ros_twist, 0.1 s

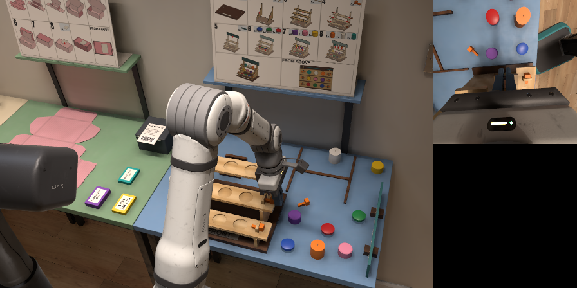R 424 -249 125, -5 -12 -99, -91 41 0, 4. Base. Camera -417 -141 1090, 75 4 -66, -4 -99 -11

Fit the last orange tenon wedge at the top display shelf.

twist: {linear: {x: 0.016, y: 0.039, z: -0.003}, angular: {x: 0.00, y: 0.00, z: 0.00}}
gripper: {position: 0.007}
cmd_vel: {linear: {x: 0.000, y: 0.000}, angular: {z: 0.00}}
